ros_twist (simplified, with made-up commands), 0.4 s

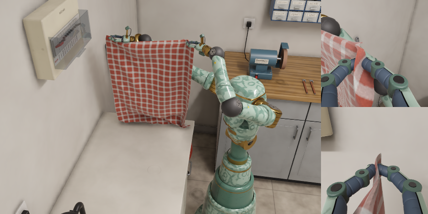R 491 -499 1477, 84 -53 13, -53 -85 0, 0, tips 0 -2 95, 0 5 96. L 208 -225 1480, 5 -100 -2, -100 -5 0, 0, tips 0 -9 94, 0 -14 96. Camera 1179 923 2169, -46 -67 -58, -82 57 -1

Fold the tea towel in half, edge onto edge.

right_twist: {linear: {x: 0.141, y: 0.142, z: -0.149}, angular: {x: 0.15, y: 0.29, z: 0.24}}
right_gripper: {position: 0.000}
right_thumb: {thumb_x: 0.000, thumb_y: -0.031, thumb_z: 0.054}
right_index: {index_x: 0.000, index_y: 0.026, index_z: 0.082}
left_twist: {linear: {x: 0.142, y: 0.142, z: -0.150}, angular: {x: 0.40, y: 0.03, z: 0.00}}
left_gripper: {position: 0.000}
left_thumb: {thumb_x: 0.000, thumb_y: 0.026, thumb_z: 0.047}
left_index: {index_x: 0.000, index_y: -0.029, index_z: 0.065}
